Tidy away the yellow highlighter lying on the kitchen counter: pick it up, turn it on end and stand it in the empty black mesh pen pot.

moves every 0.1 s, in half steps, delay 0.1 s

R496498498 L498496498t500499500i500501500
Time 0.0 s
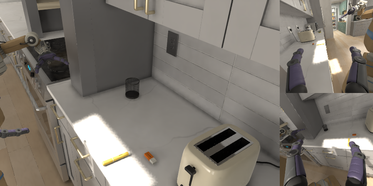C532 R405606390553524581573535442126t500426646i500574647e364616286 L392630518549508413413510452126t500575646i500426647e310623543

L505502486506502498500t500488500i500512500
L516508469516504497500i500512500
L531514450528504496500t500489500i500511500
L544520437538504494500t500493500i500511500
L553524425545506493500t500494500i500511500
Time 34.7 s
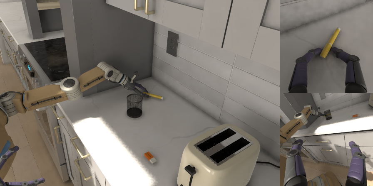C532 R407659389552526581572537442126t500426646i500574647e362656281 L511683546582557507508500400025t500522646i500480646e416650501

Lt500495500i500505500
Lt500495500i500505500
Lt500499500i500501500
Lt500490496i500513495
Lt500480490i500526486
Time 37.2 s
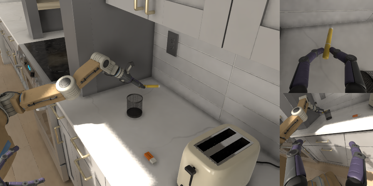C532 R407659389552526581572537442126t500426646i500574647e362656281 L504666541577560520538481409012t500516646i500487646e417639488

L495478484472472496500
L493478484472474496500
L493478484474474496500
L493476484472472496500
L493478480472472496500
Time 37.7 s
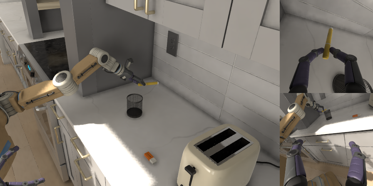C532 R407659389552526581572537442126t500426646i500574647e362656281 L504661537574564523558459429012t500516646i500487646e415633487

L491478481472474496500t500486494i500518492
L491478481472474494500t500488495i500514494
L491478481472472494500
L491478477472472494500
L489476477474474494500t500486494i500518492
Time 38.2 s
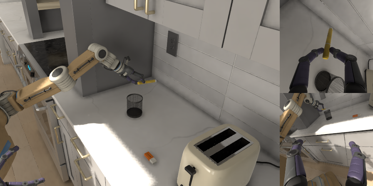C532 R407659389552526581572537442126t500426646i500574647e362656281 L503656532570567524570442458012t500516646i500487646e412627487

L489478479474474492500t500483492i500522489
L491478479472474492500t500489495i500514494
L491478479472474492500
L489478479472474492500t500486494i500518492
L489478477472474492500t500489495i500514494
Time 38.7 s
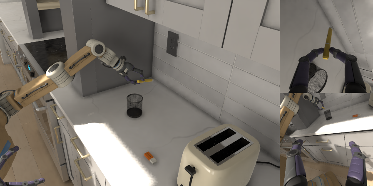C532 R407659389552526581572537442126t500426646i500574647e362656281 L501651527569568525572431491012t500516646i500487646e410622487

L489478477472474492500t500487494i500516493e488482499
L487478481472474492500t500485493i500520491e486480493
L487480479472474492500t500489495i500514494e488482493
L489480477472474492500
L489478479474474492500t500487494i500516493
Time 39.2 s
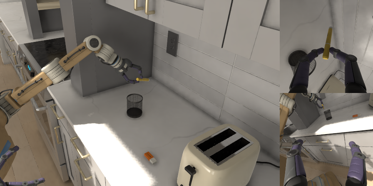C532 R407659389552526581572537442126t500426646i500574647e362656281 L499645521568570524564428527012t500516645i500487646e406617485

L489478479472474492500
L489478479472474492500t500485493i500520491
L487478479472474492500t500487495i500516494
L487480479472476492500t500485493i500520491
L487480477473476490500t500489495i500514494
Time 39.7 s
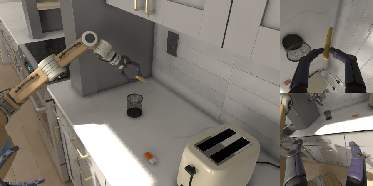C532 R407659389552526581572537442126t500426646i500574647e362656281 L498640516567571522549435558012t500515645i500487646e403613485

L489480477474474492500
L489478477474474492500
L489478479472474492500t500487495i500516493
L489480479472474492500t500489495i500514494
L489480479472474492500t500486494i500518492
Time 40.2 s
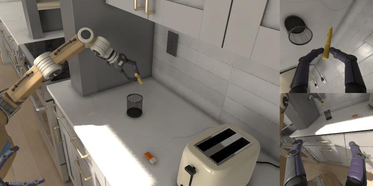C532 R407659389552526581572537442126t500426646i500574647e362656281 L496635510567571521528450582012t500516645i500487646e400610483

L489482479472474492500t500483493i500522490
L489482479472474494500t500481491i500525487
L489484479472474494500t500479489i500529484
L489486479472474494500t500477488i500532482
L489488479472474496500t500478489i500530484
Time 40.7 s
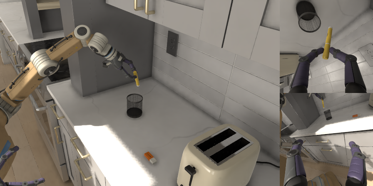C532 R407659389552526581572537442126t500426646i500574647e362656281 L494631505567572519503472596011t500515645i500487645e397607482

L489488479472474496500t500484493i500522490
L491490481472476498500
L491492481472476498500t500490496i500514495
L493494486474478498500t500488495i500516493
L493496486478482499500t500489495i500515494
